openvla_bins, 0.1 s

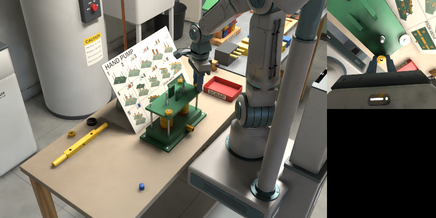R 134 -95 1417, 0 79 61, -29 -58 76, 25. Base. Camera 965, 0 -79 -61

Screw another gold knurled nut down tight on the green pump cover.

128 129 129 128 128 128 44 128 128 128
